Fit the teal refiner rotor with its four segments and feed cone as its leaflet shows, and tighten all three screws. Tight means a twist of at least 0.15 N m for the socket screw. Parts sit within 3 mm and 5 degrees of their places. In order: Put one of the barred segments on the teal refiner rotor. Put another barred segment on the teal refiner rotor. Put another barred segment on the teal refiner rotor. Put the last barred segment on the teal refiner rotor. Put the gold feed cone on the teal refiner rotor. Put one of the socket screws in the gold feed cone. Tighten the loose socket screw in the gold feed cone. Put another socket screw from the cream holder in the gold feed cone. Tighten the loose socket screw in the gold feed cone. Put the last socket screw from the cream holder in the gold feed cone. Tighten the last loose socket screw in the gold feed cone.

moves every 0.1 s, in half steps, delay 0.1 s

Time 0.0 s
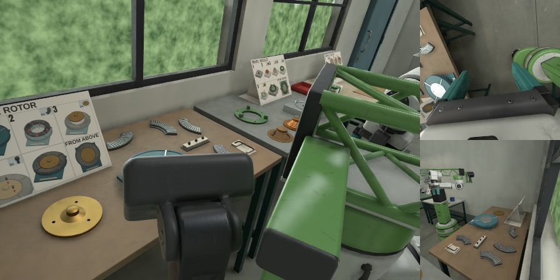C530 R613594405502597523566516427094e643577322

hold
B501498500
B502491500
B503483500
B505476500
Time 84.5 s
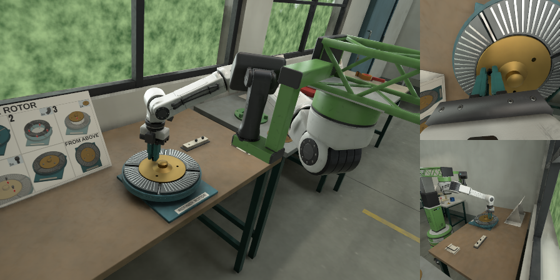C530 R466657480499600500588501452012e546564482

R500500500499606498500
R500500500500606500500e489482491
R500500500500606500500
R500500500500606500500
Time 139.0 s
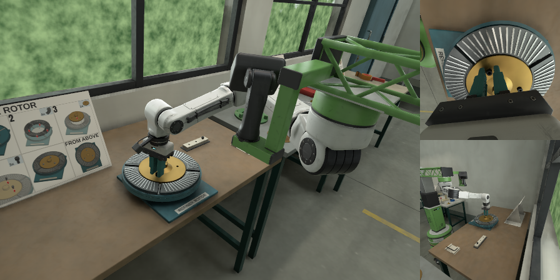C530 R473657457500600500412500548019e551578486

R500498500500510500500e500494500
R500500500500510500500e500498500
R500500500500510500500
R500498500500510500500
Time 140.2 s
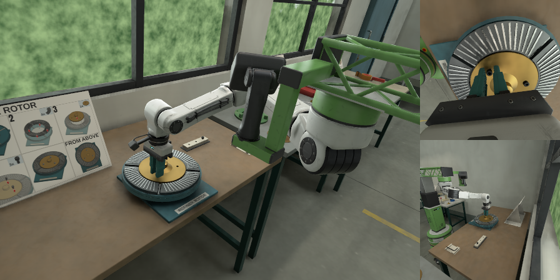C530 R473657457500600500426500567019e551578486

R491500487501504502500
R501498502501510502500
R511500512500512500500e534758475
R508502509500510500500e523734470
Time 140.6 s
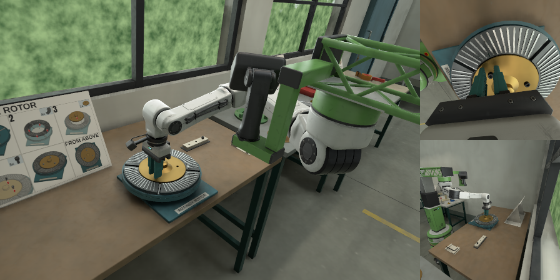C530 R472657456500600500429500571019e552592486

Re513656470
hold
R501498502502500499500
R500500500
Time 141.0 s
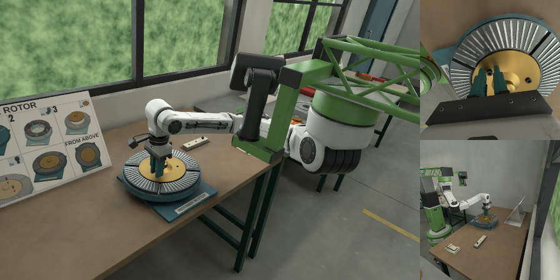C530 R473657457500600500432500573019e554611482

R500500500500470500500
R500500500500426500500
R500498500500398500500e501474509
R500500500500390500500
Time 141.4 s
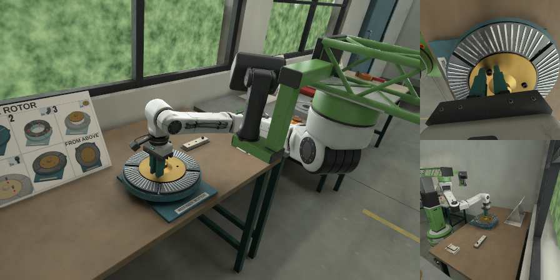C530 R473657457500600500410500544019e554608483

R500498500500390500500
R502500499500390500500e500474507
R500500500500390500500
R500500500500390500500
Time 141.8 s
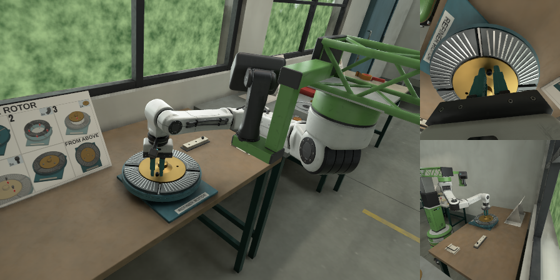C530 R473657457500600501407500464019e554603485

R500500500500390500500e501480504
R500498500500390500500
R500498500500390500500e501478504
R502500499500390500500
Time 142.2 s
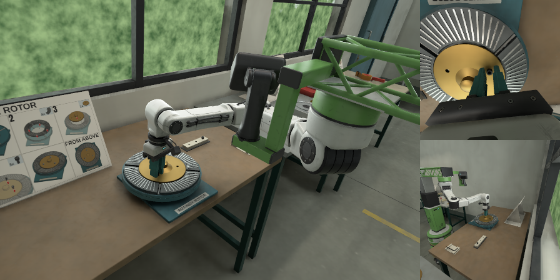C530 R473657457499600500464500407019e554599486

R502498499500390500500e501476504
R500498500500390500500
R500500500500390500500
R500500500500390500500e496484501
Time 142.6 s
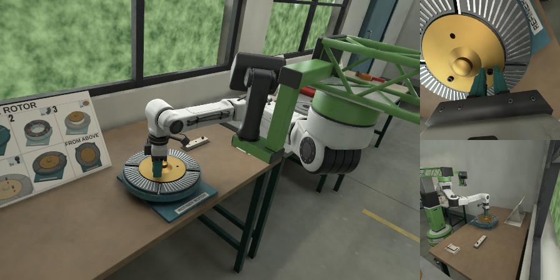C530 R473657457500600500544500410019e554595486

R500500500500388500500
R500500500500388500500
R500500500500390500500e496484501
R500498500500390500500
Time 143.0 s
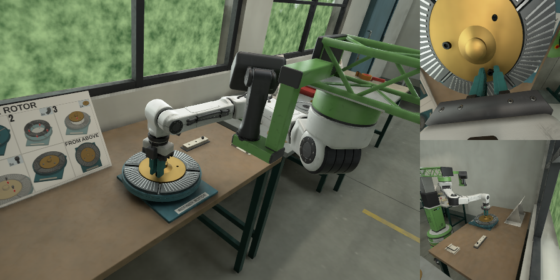C530 R473658457500600499596500473019e554592486

R502498499500390500500
R502500499500390500500e498484501
R500500500500390500500
R500498500500390500500
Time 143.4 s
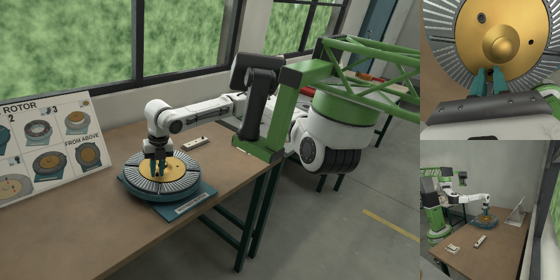C530 R473658457501600500585500553019e553589487

R500498500500390500500e497488499
R500500500498388501489
R500500500498388501500e497488499
R502500499500390500500
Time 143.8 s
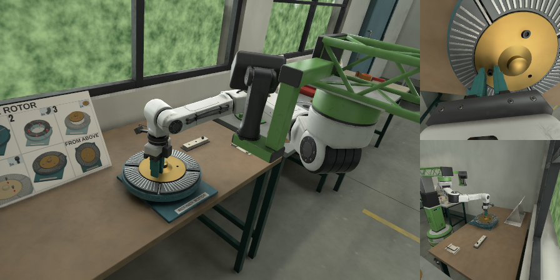C530 R473658457501600500518500598019e553587487

R500498500501420502500
R500500500500464500500
R501500502500520500500
R500500500500572500500e497502499
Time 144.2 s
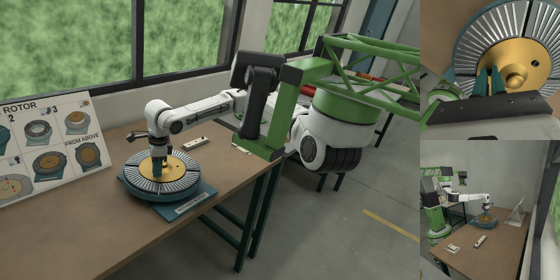C530 R473657457501600500474500597012e553586487

R500500500500602500495
R500500500500610500500
R500500500500612500500e506510501
R500500500500610500500
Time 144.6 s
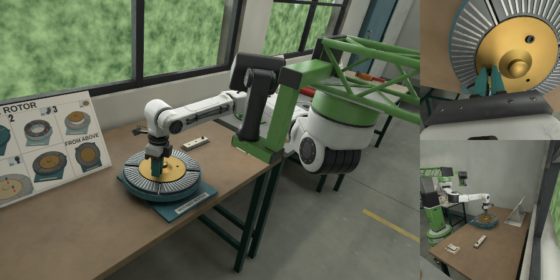C530 R473658457500600500546500589012e553588487

R500500500500610500500e503508501
R499500498500610500500
R499500498500610500500
R499500498500610500500e502514499
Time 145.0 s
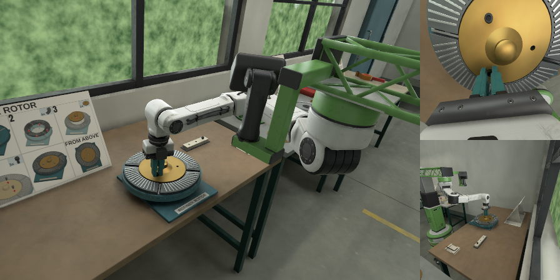C530 R473658457500600500597500526012e554591487

R499500498500610500500
R499500498500612500500e502512499
R497500499498612501500
R496500498499610503500
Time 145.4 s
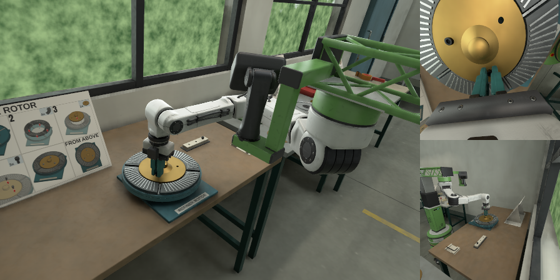C530 R474658457500600500584500445012e554594486

R496500498501610502500e502514499
R496500498500610500500
R496500501500610500500
R496500501499610503500e501518497
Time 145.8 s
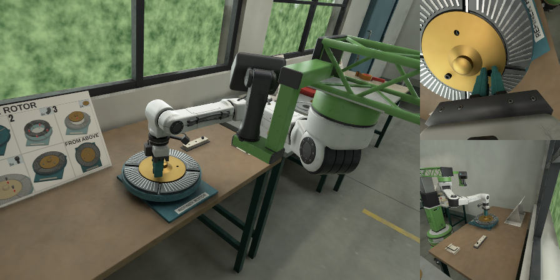C530 R474658457501600500516500401012e554598486

R496500501501610504500
R496500501501612502500
R496500501501612502500e499520496
R496500501501610502500
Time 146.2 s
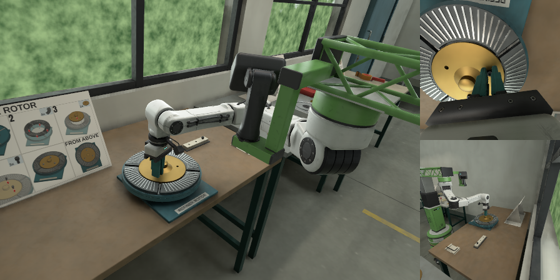C530 R474658456501600500438500422012e554602485

R497500502501610502500e502518496
R497500502501610502500
R497500502501610502500
R497500502501612502500e500526493
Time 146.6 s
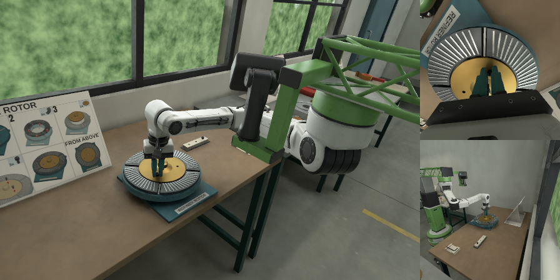C530 R474658456501600500400501492012e554607484

R497500502501612502500
R498500504501610502514e499524491
R499500503501582502507
R499500503503538501500
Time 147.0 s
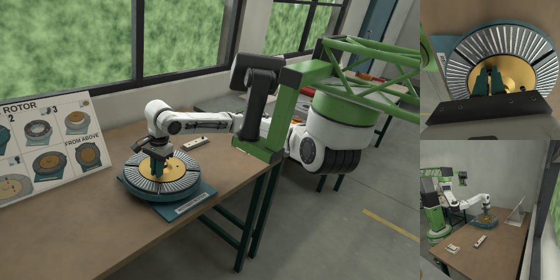C530 R473658456500600500426501567012e554612482

hold
hold
hold
hold
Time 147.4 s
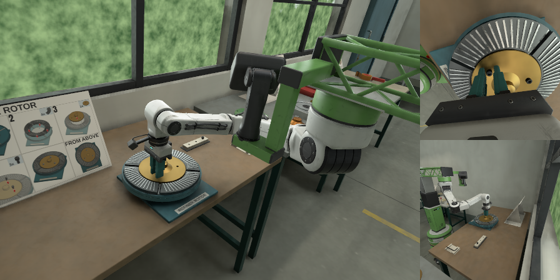C530 R473658457500600501432500573019e554612482

hold
hold
R500500500500454500500
R500500500500408500500e501476509
R500498500500390500500
